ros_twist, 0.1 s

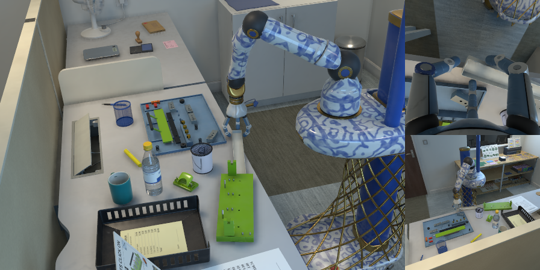R 371 -292 20, 0 0 -100, 34 94 0, 57, tips 0 -35 146, 32 17 146, -33 19 146. Base. Camera 826 1358 1106, -15 -83 -54, -97 22 -6

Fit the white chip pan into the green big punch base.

twist: {linear: {x: 0.000, y: 0.000, z: 0.000}, angular: {x: 0.00, y: 0.00, z: 0.00}}
gripper: {position: 0.059}
thumb: {thumb_x: 0.000, thumb_y: 0.000, thumb_z: 0.000}
index: {index_x: 0.000, index_y: 0.000, index_z: 0.000}
middle: {middle_x: 0.000, middle_y: 0.000, middle_z: 0.000}
cmd_vel: {linear: {x: 0.000, y: 0.000}, angular: {z: 0.00}}
